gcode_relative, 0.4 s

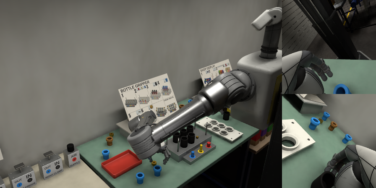R 473 -478 50, 0 0 -100, 97 25 0, 42, tips 14 20 134, 26 79 136, 6 78 136, -11 43 71. L 384 309 92, 0 0 -100, 71 70 0, 54, tips 13 -16 134, 25 -86 136, 7 -86 136, -11 -44 71. Base. Camera -430 1126 1016, 69 -59 -42, -66 -75 -1

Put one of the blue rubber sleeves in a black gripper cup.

T1 G91 G1 X0.0 Y0.0 Z0.0 A0.0 B0.0 C0.0 S23.5
T1 M100 (thumb) -0.6 3.6 -0.9
T1 M100 (index) 0.1 -1.6 -0.6
T1 M100 (middle) 0.0 -1.6 -1.3
T2 G91 G1 X0.0 Y0.0 Z0.0 A0.0 B0.0 C0.0 S54.0
